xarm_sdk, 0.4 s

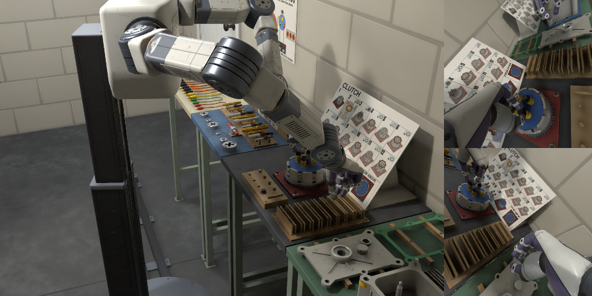R 566 -297 1021, 0 0 -100, 71 70 0, 10, tips 15 34 124, 23 59 125, 6 59 126, -10 40 66, -21 39 59. L 506 29 981, -1 0 -100, -88 47 1, 2, tips 15 -35 124, 16 -59 126, 7 -45 63, -10 -43 56, -22 -42 50. Base. Camera 291 -1412 1746, -2 89 -46, 100 1 -2
right.set_servo_cartesian([566.4, -297.0, 1021.5, -180.0, 0.0, 134.4])
right.set_gripper_position(89)
right.move_thumb(15.3, 34.2, 124.4)
right.move_index(23.2, 59.2, 125.0)
right.move_middle(6.0, 59.3, 125.6)
right.move_ring(-10.1, 40.0, 66.0)
right.move_little(-21.4, 39.2, 59.3)
left.set_servo_cartesian([505.6, 28.7, 980.8, 179.3, -0.1, -118.3])
left.set_gripper_position(20)
left.move_thumb(15.3, -34.8, 123.9)
left.move_index(16.4, -59.2, 125.5)
left.move_middle(6.8, -44.9, 62.9)
left.move_ring(-10.5, -42.5, 55.6)
left.move_little(-21.8, -41.7, 50.5)
base.move(0.0, 0.0, 0.0)

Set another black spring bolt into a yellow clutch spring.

right.set_servo_cartesian([566.4, -296.6, 1021.6, -180.0, 0.0, 134.4])
right.move_thumb(16.1, 34.7, 124.4)
right.move_ring(-10.1, 40.0, 65.5)
right.move_little(-20.7, 39.3, 58.8)
left.set_servo_cartesian([505.4, 28.9, 980.5, 179.3, -0.2, -117.7])
left.set_gripper_position(81)
left.move_thumb(15.3, -29.8, 123.9)
left.move_index(16.4, -63.2, 125.5)
left.move_middle(6.8, -44.4, 63.5)
left.move_ring(-10.7, -42.8, 55.3)
left.move_little(-21.1, -41.2, 50.8)
